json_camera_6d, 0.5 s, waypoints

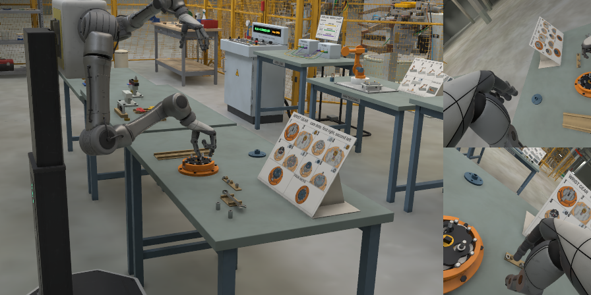R -65 24 2183, 2 97 26, 96 -9 25, 15, tips 15 29 134, 17 73 136, 7 47 80, -11 43 71. L -134 -457 2548, -2 96 28, -89 -14 43, 104, tips 9 10 133, 25 -112 135, 6 -113 135, -11 -113 131. Base. Camera 743, 2 -96 -28
{"right": {"position": [-0.065, 0.024, 2.183], "rotation": [-0.262, -0.246, 0.933, 0.965, -0.087, 0.248], "gripper": 0.015, "thumb": [0.015, 0.029, 0.134], "index": [0.017, 0.073, 0.136], "middle": [0.007, 0.047, 0.080], "ring": [-0.011, 0.043, 0.071]}, "left": {"position": [-0.134, -0.457, 2.548], "rotation": [-0.458, 0.243, -0.855, -0.889, -0.145, 0.435], "gripper": 0.104, "thumb": [0.009, 0.010, 0.133], "index": [0.025, -0.112, 0.135], "middle": [0.006, -0.113, 0.135], "ring": [-0.011, -0.113, 0.131]}, "base": [0.000, 0.000, 0.000]}

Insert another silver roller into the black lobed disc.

{"right": {"position": [-0.027, 0.082, 2.000], "rotation": [-0.003, -0.266, 0.964, 1.000, -0.001, 0.003], "gripper": 0.015, "thumb": [0.015, 0.029, 0.134], "index": [0.017, 0.073, 0.136], "middle": [0.007, 0.047, 0.081], "ring": [-0.011, 0.043, 0.071]}, "left": {"position": [-0.134, -0.457, 2.548], "rotation": [-0.458, 0.243, -0.855, -0.889, -0.145, 0.434], "gripper": 0.104, "thumb": [0.009, 0.010, 0.133], "index": [0.025, -0.112, 0.135], "middle": [0.006, -0.113, 0.135], "ring": [-0.011, -0.113, 0.131]}, "base": [0.000, 0.000, 0.000]}
